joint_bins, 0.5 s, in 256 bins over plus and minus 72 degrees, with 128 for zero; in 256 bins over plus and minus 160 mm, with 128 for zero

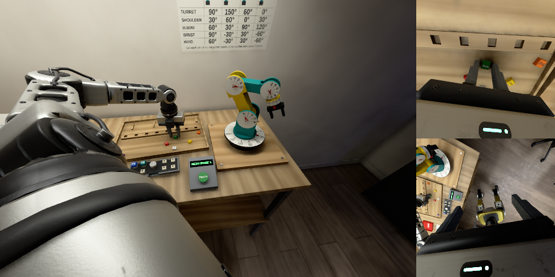R joints 156 -5 -140 46 -12 112 -146, 402 -41 536, 0 0 -100, 0 -100 0, 110. L joints 23 88 -44 90 88 -70 47, 344 533 29, 0 0 -100, 72 -69 0, 28. Torso joints 461. Base. Head 45 43. Camera 99 59 480, 52 52 -68, 71 -71 0

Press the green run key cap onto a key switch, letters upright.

128 128 128 128 128 128 128 255 128 127 128 127 127 129 128 65 128 128 128 128 128 128
